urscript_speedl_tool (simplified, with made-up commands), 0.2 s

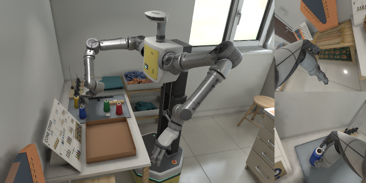R -408 849 1249, -21 94 -26, -79 0 62, 37, tips 13 14 134, 16 87 136, 7 47 80, -11 43 71. L 133 735 686, 0 100 0, 67 0 74, 104, tips 9 10 133, 25 -112 135, 6 -113 135, -11 -113 131. Base. Camera 948, 1 49 87, 100 -2 0

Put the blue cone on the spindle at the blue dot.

right: speedl(in_tool([-0.001, 0.002, 0.020, 0.00, 0.00, 0.00]), a=5)
right: rq_move(164)
right: set_thumb([0.000, 0.000, 0.000])
right: set_index([0.000, 0.000, 0.000])
right: set_middle([0.000, 0.000, 0.000])
right: set_ring([0.000, 0.000, 0.000])
left: speedl(in_tool([0.000, 0.000, 0.000, 0.00, 0.00, 0.00]), a=5)
left: rq_move(0)
left: set_thumb([0.000, 0.000, 0.000])
left: set_index([0.000, 0.000, 0.000])
left: set_middle([0.000, 0.000, 0.000])
left: set_ring([0.000, 0.000, 0.000])
set_base([0.000, 0.000, 0.00])
